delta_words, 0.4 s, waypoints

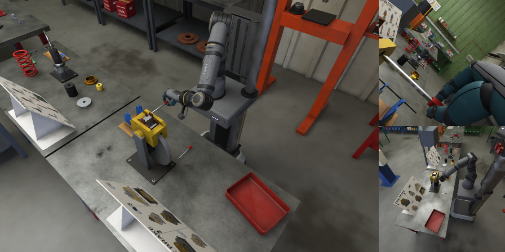R -97 711 785, -38 87 33, -65 -50 57, 1, tips 13 30 104, 13 49 105, 6 38 53. Base. Camera 987, 0 74 67, 100 0 0

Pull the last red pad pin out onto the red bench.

R right 40 down 50 away 30 tipnear 4 tipright 5 close 1t504517494i503482493m500500500 B500500500
